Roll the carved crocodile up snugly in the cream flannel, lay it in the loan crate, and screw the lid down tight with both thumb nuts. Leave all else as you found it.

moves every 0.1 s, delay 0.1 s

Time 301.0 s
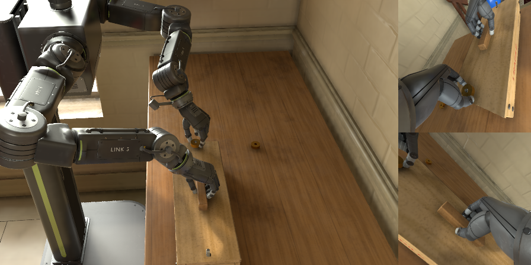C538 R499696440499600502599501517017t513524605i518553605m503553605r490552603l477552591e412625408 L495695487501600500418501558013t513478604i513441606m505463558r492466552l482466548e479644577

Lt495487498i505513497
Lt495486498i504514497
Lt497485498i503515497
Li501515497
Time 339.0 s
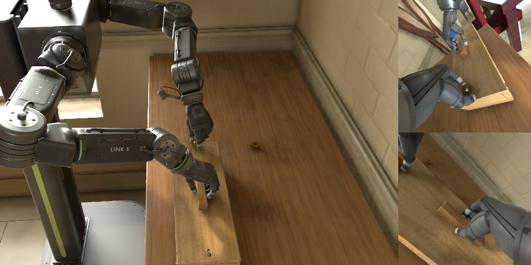C538 R499696440499600502599501517017t513523605i518553605m504553605r490552603l477552591e412625408 L496696487501600499462501593012t517477604i512443605m505462553r491464547l481464543e479644583

Rt501521493i499487495m500495498r500496499 L498501501500508501500
L498501501500508500500
L498501501500508500500
L499499501500498500500t490488496i503516495
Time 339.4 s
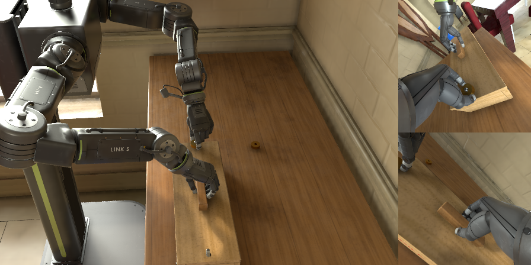C538 R499696440499600502599501517017t513523605i517553605m503553605r489551603l477552591e412625408 L496696487501600499469501595012t517477604i512443606m505462553r491464547l481464543e479644584

hold
hold
hold
hold
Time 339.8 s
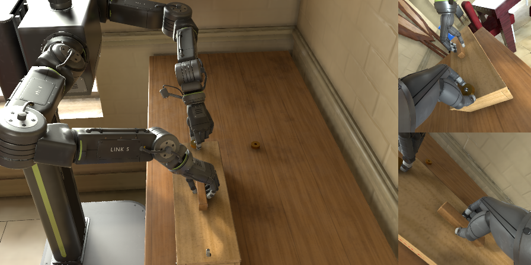C538 R499696440499600502599501517017t513523605i517553605m503553605r489551603l477552591e412625408 L496696487500600499466501594013t516478604i512443605m505462553r491464547l481464543e479644583

Lt495493498i502509498
Lt499499500i500501500
Lt500501500i500499500
Lt500501500i500499500
Lt499502500i500498500
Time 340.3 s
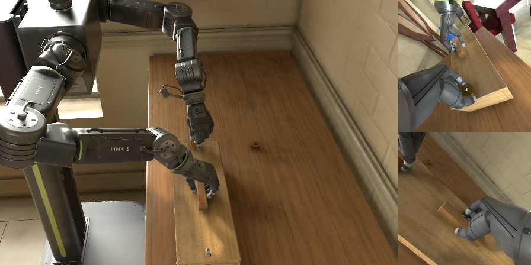C538 R499696440499600502599501517017t513523605i517553605m503552605r489551603l477552591e412625408 L496696487500600499467501594016t517480604i512440606m505462553r491464547l481464543e479644583

Lt499503500i500498500
Lt499503500i500497500
Lm500500501r500500501l500500501
Lt498501500m500501504r500502503l500501503
Lt497501500m500500505r500503504l501502504
Lm500500505r500501504l500501503
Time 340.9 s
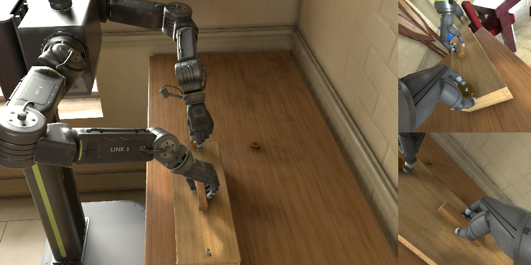C538 R499696440499600502599501517017t513523605i517553605m503552605r489551603l477552591e412625408 L496696487500600499467501594020t515483604i512438606m505463556r491466550l481466545e479644583

Li501500500m500500505r500500502l501501504
Lm500501503r500500502
Lt499500500m500500503l501501502
Lr500500502l500500501
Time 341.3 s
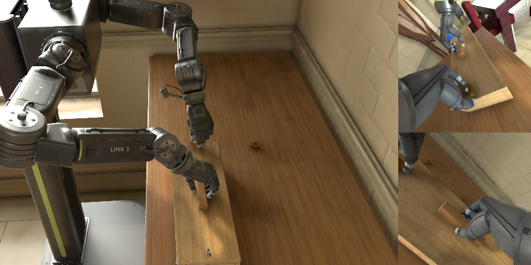C538 R499696440499600502599501517017t513523605i517553605m503552605r489551603l477552591e412625408 L496696487500600499467501594020t513483604i513438606m505463561r491466553l482467549e479644583

Ll500500501
Rt500521493r501496498 Lr500500502
L499499501500498500500
L498499501500489500500
L498500500500477500500
L498500500500468500500
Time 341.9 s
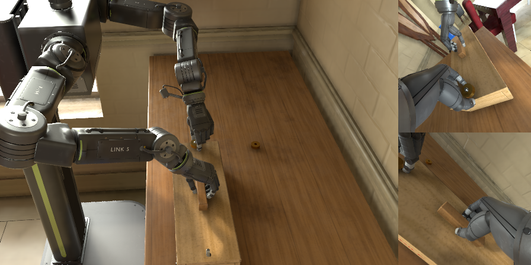C538 R499696440499600502599501517017t513523605i517553605m503552605r490551603l477552591e412625408 L496696487500600500458500591020t513483604i513438606m505463562r491466555l482467550e479644583

L499499499500463499500
L499499500500462499500
L500499500500461499500i499500500
Rm500496498r500497499 L499499500499461499500
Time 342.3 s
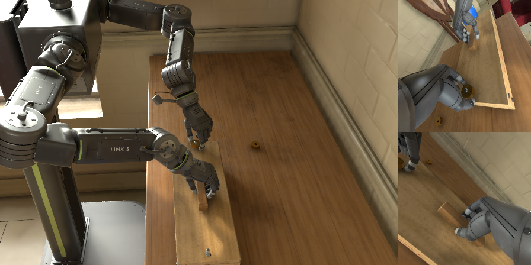C538 R499696440499600502599501517017t513523605i517553605m503552605r490551602l477552591e412625408 L496696487500600500429500570020t513483604i513438606m505463562r491466555l482467550e479645579

L499499500500461500500
L499499500500463500500
L499499500500472499500
L499499500500484499500
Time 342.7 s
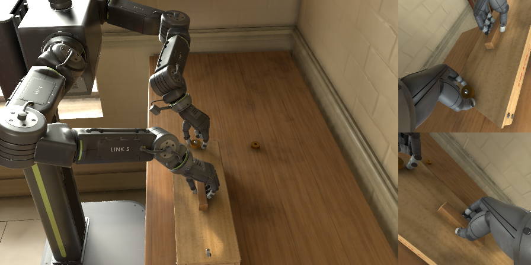C538 R499696440499600502599501517017t513523605i517553605m503553605r489551603l477552591e412625408 L496696486500600499406500535020t512484604i512438606m505463562r491466555l482467550e477646571

Rt500522492
hold
hold
hold
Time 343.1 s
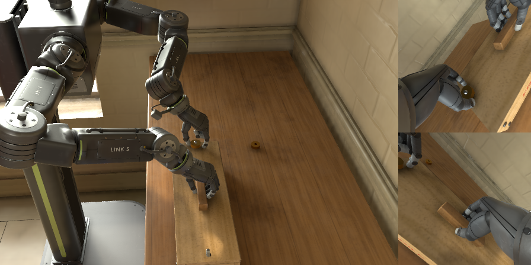C538 R499696440499600502599501517017t513523605i517553605m503553605r489551603l477552591e412625408 L496696486501600499403501526020t512484604i512438606m505463562r491466555l482467550e477645569

hold
Lt500495500i500506500
hold
Lt501500500i500506500
Lt500501500i500507500
Li501507500
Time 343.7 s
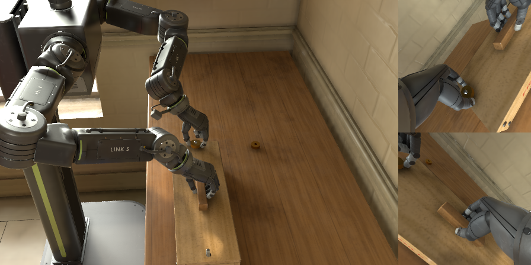C538 R499696440499600502599501517017t513523605i517553605m503553605r489551603l477552591e412625408 L496696486501600499403501526017t513483605i512444606m505463562r491466555l482467550e477645569

L499500501t500497500i501503499
Lt500491498i501508497m500500499r500500499
L498501501t501486497i502512495m500500497r500500497l501500498
Lt501485496i502514495
Lm500500497
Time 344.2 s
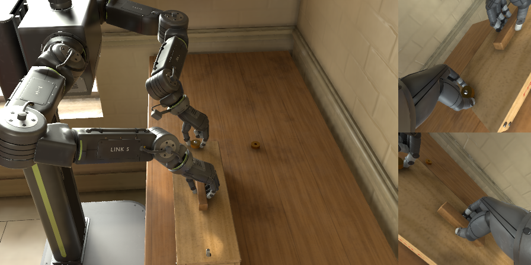C538 R499696440499600502599501517017t513523605i517553605m503553605r489551603l477552591e412625408 L496696486501600499403501526014t513481604i513446605m505463560r492466553l482467548e477645569

Lt501486497m500500497r500500498l500500498
L499501501r500500498
hold
Lm500500497r500500498l501499498
L499500501
hold
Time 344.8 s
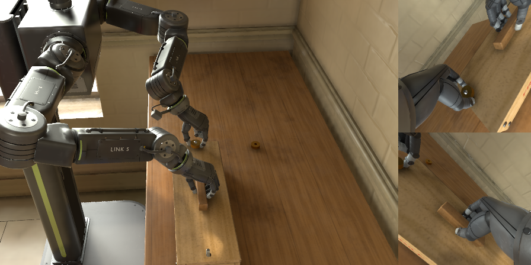C538 R499696440499600502599501517017t513523605i517553605m503553605r489551603l477552591e412625408 L496696486501600499403501526014t513481604i513446605m506463555r492466550l482466545e477645569

Lm500500498r500499498l500500498
L499501501
hold
hold
hold
L499500501
Lm500499499r500499499l500499499
hold
L499501501
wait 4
L499500501500502500500
L499500501500506500500
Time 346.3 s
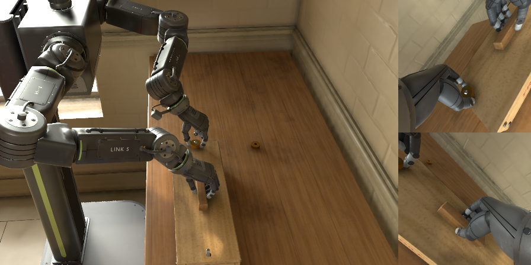C538 R499696440499600502599501517017t513523605i517553605m503553605r489551603l477552591e412625408 L496696486501600499404501527015t513481604i513446605m506462552r492464547l482465542e477645569

L499501501500510500500
L499501501500513500500
L498500501500515499500
L498500501500515499500
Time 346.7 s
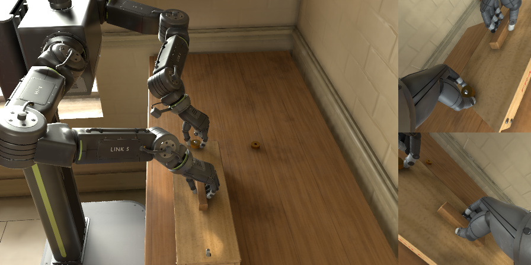C538 R499696440499600502599501517017t513523605i517553605m503553605r489551603l477552591e412625408 L496696486501600500407501538015t515481604i513446605m506462552r492464547l482465542e477645572

L498501501500515500500
L499501501500515500500t496486497
L499501500500516500500
L499500500500514500500
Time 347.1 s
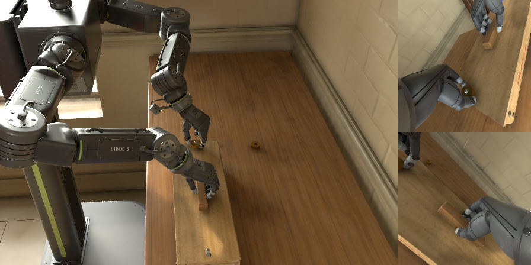C538 R499696440499600502599501517017t513523605i517553605m503553605r489551603l477552591e412625408 L496696486501600500415501552015t517481604i513446605m506462552r492464547l482465542e478644575

L499500501500511500500t493487497
L499501501499509500500
L498501501499507500500t491487497i503515496
L498501501499506500500
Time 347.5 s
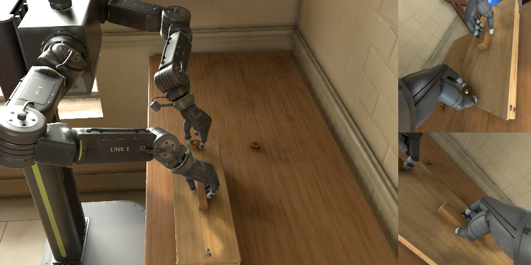C538 R499696440499600502599501517017t513523605i517553605m503553605r489551603l477552591e412625408 L496696486501600499421501561015t518481604i512445605m506462552r492464547l482465542e478644577

L499500501500506500500
L499501501500506500500t490487496i503516495
L500501502500506500500
Rt501523492i500486495m500495498 L500501502500505500500
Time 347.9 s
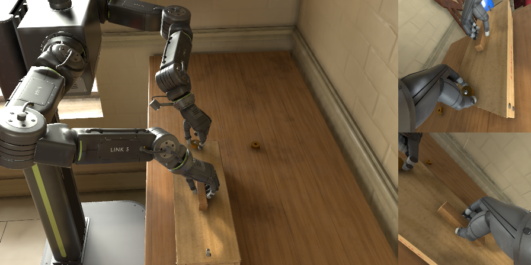C538 R499696440499600502599501517017t513524605i517553605m503553605r489552603l477552591e412625408 L496696486501600499424501565014t517481604i513446605m506462552r492464547l482465542e479644578

L500501502500505500500
L499501501500505500500
L499501501500506500500
L499501501500506500500
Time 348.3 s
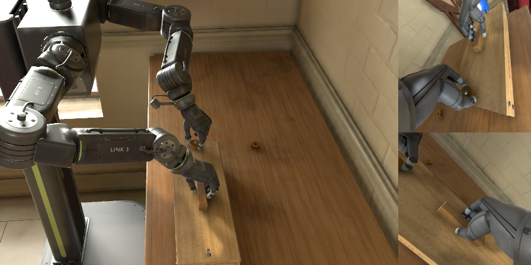C538 R499696440499600502599501517017t513524605i518553605m503553605r489552603l477552591e412625408 L495696486501600499428501569014t516481604i513447605m506462552r492464547l482465542e479644579

L500501502501506500500
L500501502501505500500
L499501501500505500500
Rt500522492i499487495 L499501501500505500500
